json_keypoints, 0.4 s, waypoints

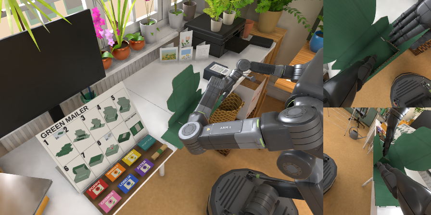R 418 -203 741, 3 7 -100, 32 94 7, 29, tips 56 104 74, 26 143 97, 4 152 104, -17 145 97, -40 123 85. L 372 8 780, -49 0 -87, -87 0 49, 29, tips 56 -104 74, 27 -144 97, 4 -153 103, -18 -145 97, -40 -123 85. Base. Camera 52 760 1609, 48 -54 -69, -76 -65 -2
{"right": {"points": [414.9, -210.9, 861.0, 410.1, -225.8, 739.6, 425.8, -179.9, 743.1], "thumb": [55.9, 103.8, 74.1], "index": [26.4, 142.8, 97.3], "middle": [4.3, 151.9, 104.2], "ring": [-17.3, 145.2, 97.5], "little": [-39.8, 122.7, 85.0]}, "left": {"points": [430.6, 7.7, 884.9, 350.6, 7.9, 792.2, 393.4, 7.9, 768.3], "thumb": [55.7, -104.1, 74.1], "index": [26.8, -143.5, 96.7], "middle": [4.3, -152.7, 102.8], "ring": [-17.8, -144.8, 96.9], "little": [-39.6, -123.1, 85.4]}, "base": [0.0, 0.0, 0.000]}

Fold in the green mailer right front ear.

{"right": {"points": [426.1, -204.4, 860.5, 422.1, -219.9, 739.1, 434.9, -173.0, 742.5], "thumb": [56.5, 103.8, 74.0], "index": [27.2, 143.0, 96.5], "middle": [4.2, 154.7, 99.4], "ring": [-17.7, 144.7, 97.0], "little": [-39.9, 122.7, 84.9]}, "left": {"points": [431.2, 8.5, 875.2, 352.3, 8.8, 783.2, 381.1, 8.7, 764.8], "thumb": [55.2, -104.0, 73.8], "index": [26.6, -143.0, 96.5], "middle": [5.3, -140.7, 113.8], "ring": [-17.8, -145.2, 96.5], "little": [-39.5, -123.2, 85.5]}}
